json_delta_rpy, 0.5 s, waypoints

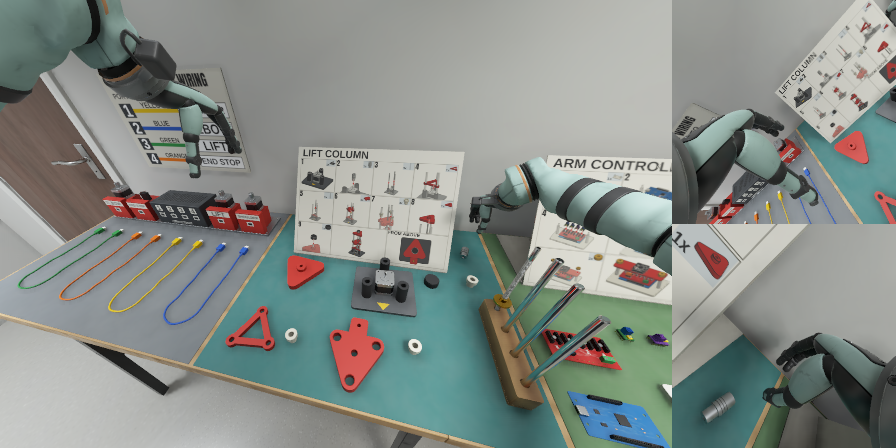R 748 -231 77, 0 0 -100, 100 0 0, 35, tips 13 16 105, 20 63 105, 5 63 105. L 484 285 343, 0 0 -100, -100 0 0, 81, tips 13 10 103, 18 -89 104, 3 -90 105. Base. Camera 192 21 464, 77 20 -60, 22 -97 -5

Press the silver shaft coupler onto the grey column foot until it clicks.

{"right": {"position": {"x": -29.7, "y": 12.8, "z": 8.7}, "rotation": {"roll": -0.1, "pitch": 0.1, "yaw": 6.9}, "grip": 0.44, "thumb": {"thumb_x": 0.1, "thumb_y": -0.3, "thumb_z": 0.0}, "index": {"index_x": 0.5, "index_y": 0.0, "index_z": 0.1}, "middle": {"middle_x": 0.5, "middle_y": 0.0, "middle_z": 0.2}}, "left": {"position": {"x": 0.1, "y": -0.1, "z": 0.0}}, "base": {"forward": 0.3, "left": 0.1, "turn_left": 0.0}}
